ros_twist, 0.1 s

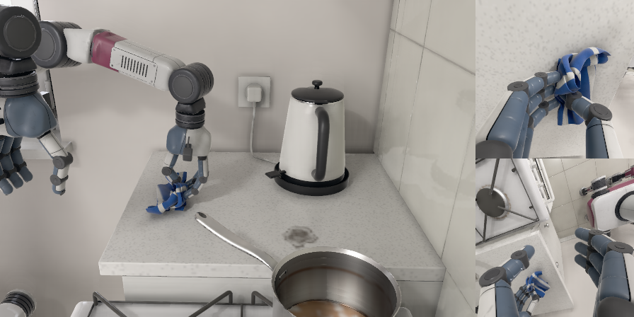R 508 -174 1083, 0 0 -100, -96 27 0, 60, tips 0 -40 145, 23 38 147, 0 38 147, -23 38 147. L 714 64 950, -8 0 -100, -100 0 8, 2, tips 0 14 144, 23 -2 145, 0 -6 148, -23 2 145. Camera 843 -807 1416, -2 91 -41, 100 2 0

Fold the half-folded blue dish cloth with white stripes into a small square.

right_twist: {linear: {x: 0.061, y: 0.095, z: -0.040}, angular: {x: 0.09, y: -0.17, z: -0.44}}
right_gripper: {position: 0.053}
right_thumb: {thumb_x: 0.000, thumb_y: 0.043, thumb_z: 0.001}
right_index: {index_x: 0.000, index_y: -0.051, index_z: 0.003}
right_middle: {middle_x: 0.000, middle_y: -0.051, middle_z: 0.001}
right_ring: {ring_x: 0.000, ring_y: -0.045, ring_z: 0.003}
left_twist: {linear: {x: 0.000, y: 0.000, z: 0.000}, angular: {x: 0.00, y: 0.00, z: 0.00}}
left_gripper: {position: 0.000}
left_thumb: {thumb_x: 0.000, thumb_y: 0.000, thumb_z: 0.000}
left_index: {index_x: 0.000, index_y: 0.000, index_z: 0.000}
left_middle: {middle_x: 0.000, middle_y: 0.000, middle_z: 0.000}
left_ring: {ring_x: 0.000, ring_y: 0.000, ring_z: 0.000}
